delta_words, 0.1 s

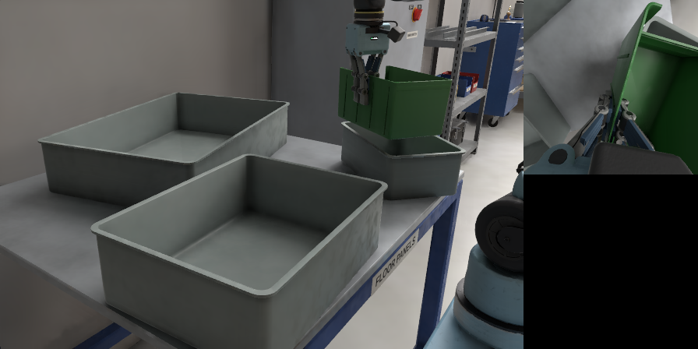R 237 222 1090, 3 100 1, 94 -3 35, 3. Camera 448, 0 36 93, 100 0 0

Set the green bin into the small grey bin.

R right 32 down 6 away 41 tipaway 1 cw 8 tipright 1 close 3
